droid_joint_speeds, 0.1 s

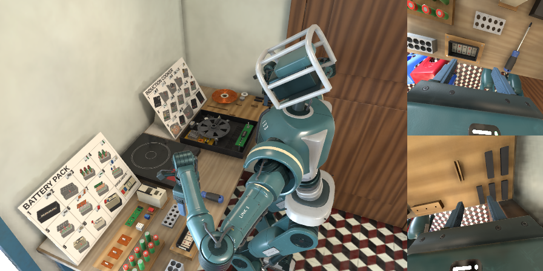R joints 88 105 -104 94 -90 74 -12, 266 -608 849, 0 0 -100, 1 -100 0, 53. L joints 63 81 -54 134 -86 100 52, 312 312 970, 0 -1 -100, 1 -100 1, 80. Torso joints 369. Base. Camera -56 912 1856, 34 -69 -64, -91 -41 -4

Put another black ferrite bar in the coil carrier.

[0.00, -0.02, -0.02, -0.02, 0.01, -0.02, -0.01, 0.52, 0.00, -0.01, 0.00, 0.00, 0.00, 0.00, 0.00, 0.27, 0.000, 0.000, 0.000, 0.00]
